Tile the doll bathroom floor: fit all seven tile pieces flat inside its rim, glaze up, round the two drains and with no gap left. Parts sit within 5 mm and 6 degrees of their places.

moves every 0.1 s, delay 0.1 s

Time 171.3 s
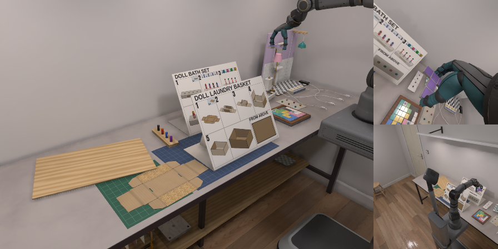C528 R607564575500600500451500587066t512499605i517577605m504578605e674511496

R507507504
R514517508500499500500
R523528514500498500500
R529536518
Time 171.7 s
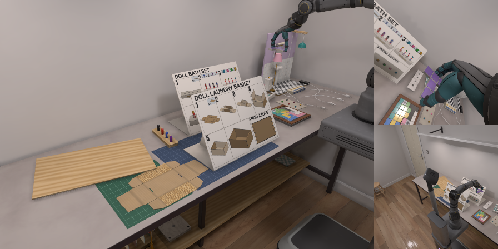C528 R611569578500600500450500586066t512499605i518577605m504578605e675511497

R534543521500498501500
R537548523500497501500t501514501m500495500
R538550524500497501500
R538552525501497500500
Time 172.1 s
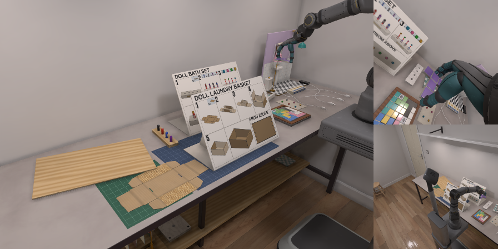C528 R623586586499600500447499585066t512499605i517577605m504578605e670512499

R535554523501497500500e477511524
R531556519e475514528
R524559515500498501500e471519531
R517562511501497501500e467524533
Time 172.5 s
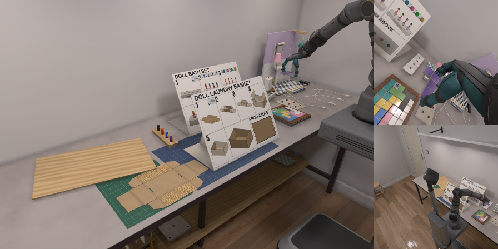C528 R635606593499600500444499583066t513499605i517577605m504578605e661516509

R509565506501497501500e461532531
R503566502501497501500e454541527
R500566501501497501500e450551522
R499563501502497501500e451559517
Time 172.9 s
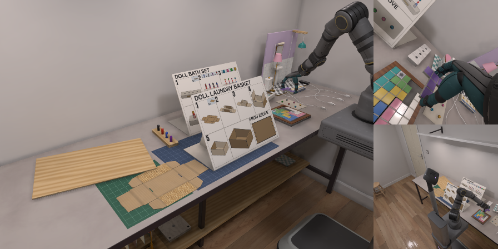C528 R637630594498600500441499581066t513499605i517577605m504578605e645531519

R499552500e460554511
R499538500e471544505
R499523500500499500500e481530501
R499514500e488521499
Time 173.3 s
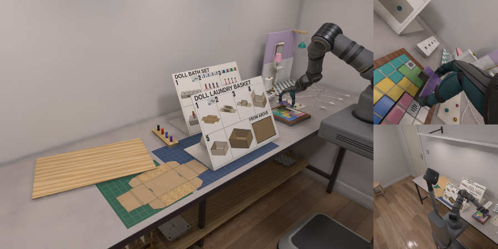C528 R637646594498600501440498580066t513499605i517577605m504578605e633548522

R499506501t502514501e492513497
Re494509497
hold
hold
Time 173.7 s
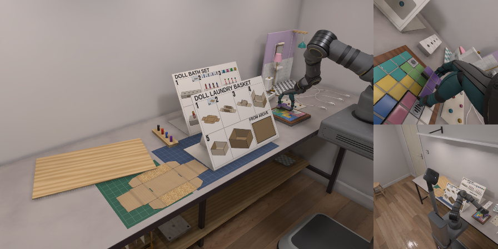C528 R637648594498600501439498580066t514499605i517577605m504578605e631551521

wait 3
Rt500514501m499495500
R501500500
hold
hold
R501500501t499514500
R502501503501499499500e497506500
R502502505501498498500e496510500
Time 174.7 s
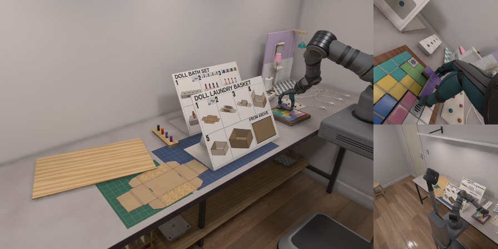C528 R637648594498600501439498580066t513499605i517577605m503578605e631552521

R502504504e495512499
R501505502e495512499
R501505500
R500505500
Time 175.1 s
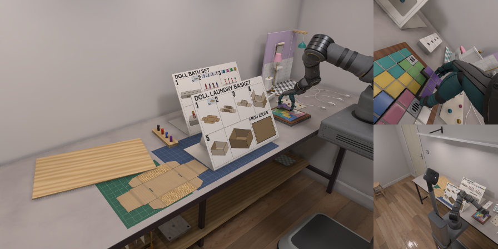C528 R638650596500600502438499579066t513499604i517577605m503578605e629556521

hold
R500502501
hold
hold
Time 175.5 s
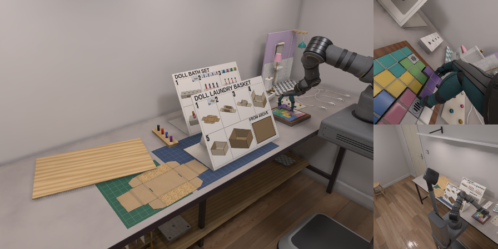C528 R638651596500600502438498579066t513499604i517577605m503578605e629557521

R501501500
hold
hold
R501500500
R501499500
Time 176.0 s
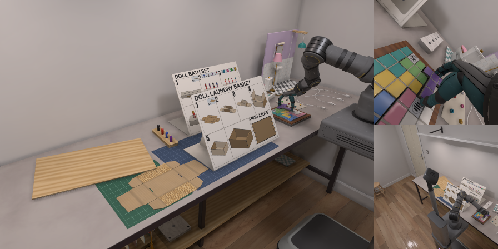C528 R638651596500600502438498579066t513499604i517577605m503578605e629557521

R500498501498501502500
R500499501496501505500
R500500501495501506500
R501501501
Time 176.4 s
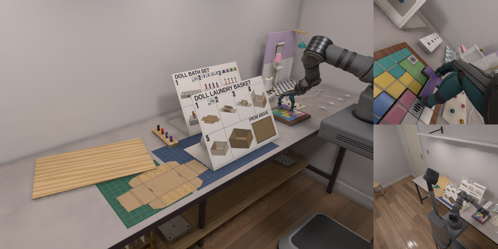C528 R638651595496600498439499579066t513499604i517577605m503578605e630556523

R500501501t499514501i501491501m501495500
hold
R500501500
hold
